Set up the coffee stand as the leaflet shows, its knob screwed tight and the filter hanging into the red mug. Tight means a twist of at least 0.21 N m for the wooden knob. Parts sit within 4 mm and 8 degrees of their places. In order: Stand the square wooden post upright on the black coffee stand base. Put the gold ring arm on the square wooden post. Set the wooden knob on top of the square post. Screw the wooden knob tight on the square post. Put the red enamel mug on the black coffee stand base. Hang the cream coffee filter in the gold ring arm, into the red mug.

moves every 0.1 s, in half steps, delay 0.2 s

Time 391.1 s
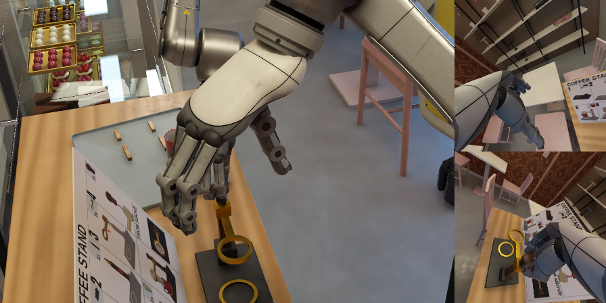C536 R483680471500600500473500404023t515530634i526569635m506569635r489544570e485583568 L491603374500600500583500556104t509510633i525388635m507387635r489387631e575600347

Rt500507498i499497499m500496499r500500499
Rt500499500i500500499m499500500r500500502
Ri500501500m500501500r500500502
Ri500501500
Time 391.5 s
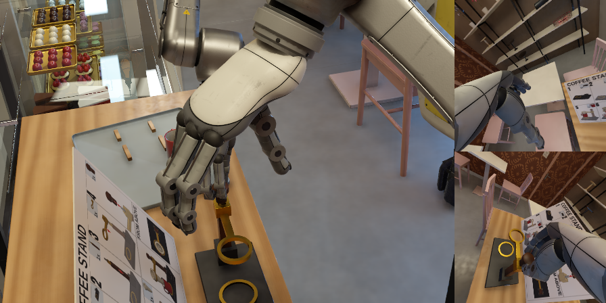C536 R483680471500600500473500404024t515530634i525569635m506569635r489544567e485583568 L491603375500600500583500556104t509510633i525388635m507387635r489387631e575600347

Rt500500499i500501501m500501500
Rt500499500i500502500m500502500
Rt500497500i500503500m500504500
Rm500503500
Ri500502500m500503500r500500501
Ri500502500m500502500r500500502
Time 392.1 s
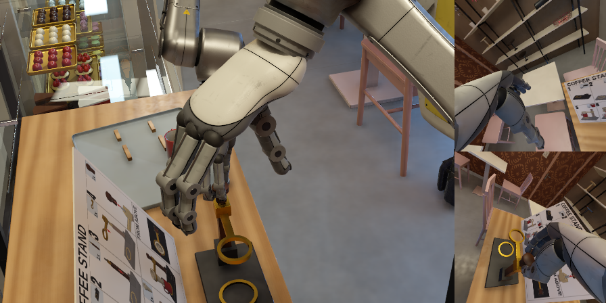C536 R483680471500600500473500404031t515527634i526573635m506574635r489544569e485583568 L491603374500600500583500556104t509510633i525388635m507387635r489387631e575600347

Rt500499500i500502500
Ri500502500m500501500
Rr500500501
hold
Rt500502500i500498500m501497500
Rt500503500i500497500m501496500
Rm500496500
Rt500503500i500497500m500495500
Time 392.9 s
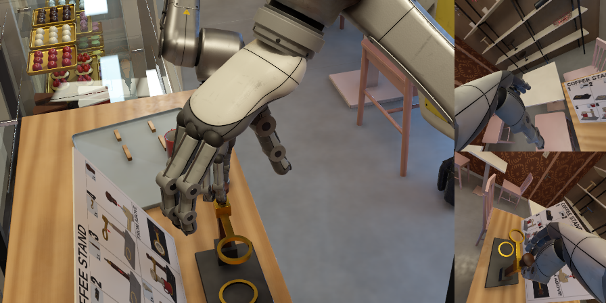C536 R483680471500600500473500404031t515527634i526574635m507574635r489544571e485583568 L491603374500600500583500556104t509510633i525388635m507387635r489387631e575600347

Ri500497500
Rt500503500
Rt500499501i500502501m500499500
Rt500506499i500499500m500496499r500500499
